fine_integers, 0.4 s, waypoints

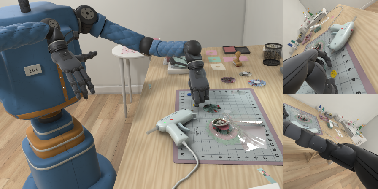R 463 14 935, 0 0 -100, 100 0 0, 96, tips 124 1 32, 32 128 111, 6 124 121, -21 133 108. L 634 421 773, 0 1 -100, -87 50 1, 18, tips 17 -22 107, 26 -70 109, 6 -44 75, -13 -40 67. Camera 1281 -289 1316, -73 51 -46, 60 79 -9
46290,1360,93455,22205,22223,-46,9600,12389,112,3234,3154,12832,11076,560,12361,12085,-2065,13330,10773,63373,42088,77275,-15694,27208,99,1824,1733,-2241,10750,2610,-7035,10909,560,-4395,7476,-1309,-4019,6698

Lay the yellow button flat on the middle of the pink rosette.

46289,1351,93460,22204,22223,-23,9600,12378,38,3178,3174,12835,11072,560,12303,12151,-2025,13329,10777,63380,42145,75504,-15698,27197,94,1832,1740,-2217,10751,2593,-7045,10904,560,-4422,7519,-1310,-4020,6768
